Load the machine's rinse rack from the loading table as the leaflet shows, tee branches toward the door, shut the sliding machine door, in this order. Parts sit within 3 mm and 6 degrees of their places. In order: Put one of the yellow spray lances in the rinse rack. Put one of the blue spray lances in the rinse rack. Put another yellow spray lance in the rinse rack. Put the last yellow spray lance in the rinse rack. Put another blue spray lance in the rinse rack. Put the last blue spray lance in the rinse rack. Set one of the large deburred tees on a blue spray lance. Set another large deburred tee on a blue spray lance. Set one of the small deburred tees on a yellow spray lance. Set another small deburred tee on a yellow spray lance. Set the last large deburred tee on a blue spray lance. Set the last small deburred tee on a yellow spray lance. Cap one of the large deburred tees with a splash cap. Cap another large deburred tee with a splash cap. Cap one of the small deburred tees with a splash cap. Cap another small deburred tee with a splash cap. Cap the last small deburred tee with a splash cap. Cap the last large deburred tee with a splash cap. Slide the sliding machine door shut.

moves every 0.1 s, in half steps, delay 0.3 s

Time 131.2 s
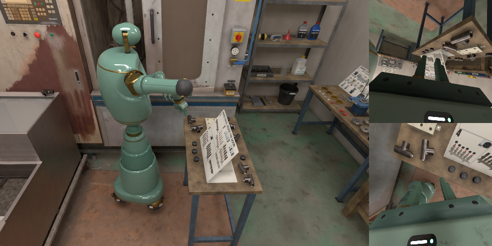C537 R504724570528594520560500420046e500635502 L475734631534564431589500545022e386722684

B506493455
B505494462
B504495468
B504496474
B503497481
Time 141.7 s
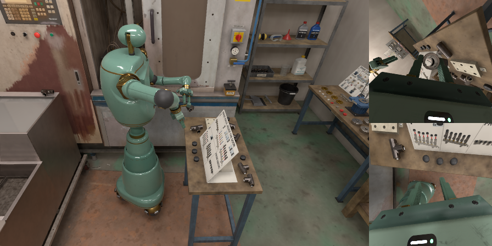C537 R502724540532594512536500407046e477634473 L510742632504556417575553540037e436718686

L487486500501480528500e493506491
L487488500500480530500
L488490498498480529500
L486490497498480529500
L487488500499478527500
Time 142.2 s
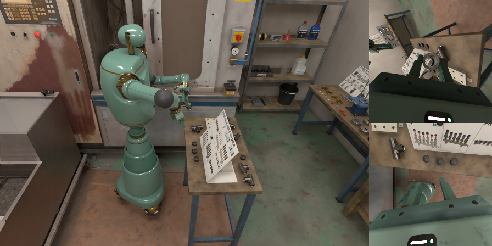C537 R502724540532594512536500407046e477634473 L507737632504558419546571553037e433718686

L487488502499478527500
L485490501499480527500
L485492499498480529500
L487492500498480529500
L487494500499478527500e492508487
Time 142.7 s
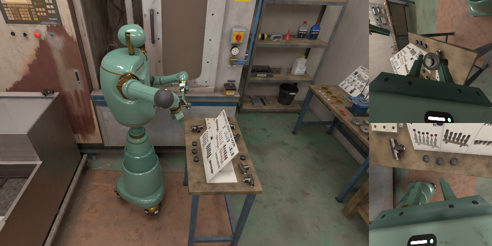C537 R502724540532594512536500407046e477634473 L503733632505559419513580559037e431720684

L486496497499478527500
L484498496498478529500
L485496499501480528500
L487496502501480528500
L487498500499478527500
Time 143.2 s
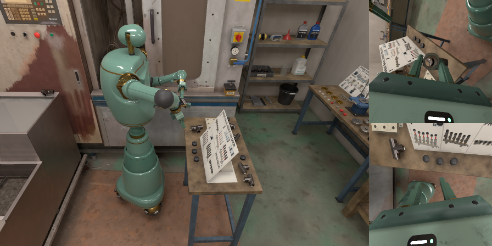C537 R502724540532594512536500407046e477635473 L499731632505560420480579558037e428721682

L485500499498478529500
L485500499498478529500e491500501
L487500500499478527500
L487502500499478527500e490498505
L487502500501478528500
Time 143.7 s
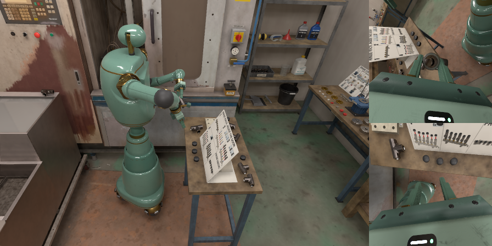C537 R502724540532594512536500407046e477634473 L496730631504561421448569551037e426722680

L487502500501478528500
L485502499499478527500e490502499
L485502499499478527500
L485504499499478527500e489496507
L485504499499478527500
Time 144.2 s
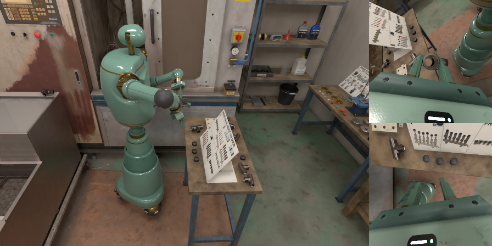C537 R502724540532594512536500407046e477634473 L492729631504563422422551537037e423722681

L485504499501478528500e490496505
L487506500500478530500e489496507
L487506500499478527500
L485504499499478527500
L485504499499480525500e489500500
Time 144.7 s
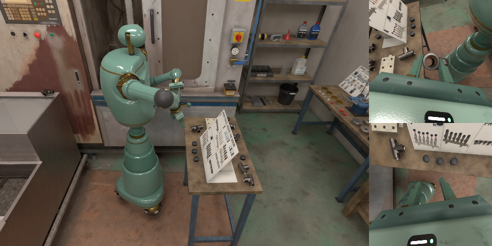C537 R502724540532594512536500407046e477634473 L488729631504564423406528519037e420722681

L489506500501482522500e490496509
L493504502499488515500
L496502501499492510500
hold
hold
